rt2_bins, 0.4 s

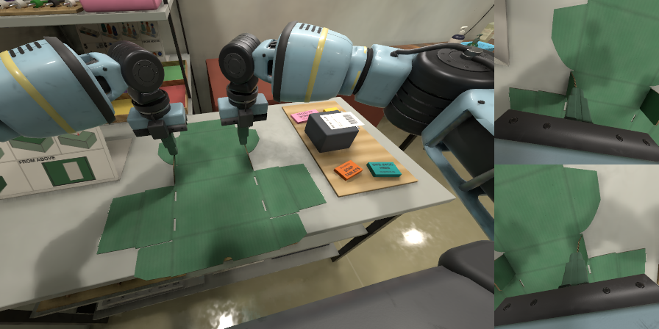R 599 -91 90, 5 0 -100, -1 -100 0, 0. L 601 99 89, 4 0 -100, -1 -100 0, 0. Base. Head -13 48. Camera 216 -17 421, 65 -15 -75, -22 -98 0

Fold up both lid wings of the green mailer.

0 178 75 110 128 105 128 255 180 181 110 127 104 128 254 128 128 128 128 128
